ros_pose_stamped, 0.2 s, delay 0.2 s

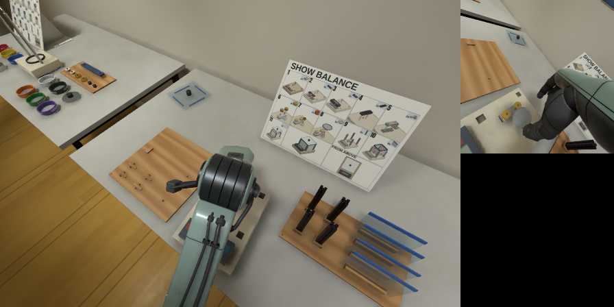R 509 309 157, 2 2 -100, 71 71 2, 47, tips 19 10 149, 19 101 150, 8 52 89, -13 48 80. Base. Camera 347 68 661, 34 50 -79, 80 -60 -3
pose: {position: {x: 0.5092, y: 0.3093, z: 0.1573}, orientation: {x: 0.381, y: 0.924, z: 0.011, w: 0.004}}
gripper: {position: 0.0471}
thumb: {thumb_x: 0.0193, thumb_y: 0.0105, thumb_z: 0.1490}
index: {index_x: 0.0194, index_y: 0.1010, index_z: 0.1498}
middle: {middle_x: 0.0077, middle_y: 0.0523, middle_z: 0.0894}
ring: {ring_x: -0.0132, ring_y: 0.0480, ring_z: 0.0795}
base: {forward: 0.0000, left: 0.0000, turn_left: 0.000}

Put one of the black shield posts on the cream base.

pose: {position: {x: 0.5087, y: 0.3090, z: 0.1827}, orientation: {x: 0.381, y: 0.924, z: 0.011, w: 0.004}}
gripper: {position: 0.0473}
thumb: {thumb_x: 0.0192, thumb_y: 0.0106, thumb_z: 0.1490}
index: {index_x: 0.0194, index_y: 0.1020, index_z: 0.1497}
middle: {middle_x: 0.0077, middle_y: 0.0523, middle_z: 0.0895}
ring: {ring_x: -0.0132, ring_y: 0.0480, ring_z: 0.0796}
base: {forward: 0.0001, left: 0.0000, turn_left: 0.000}
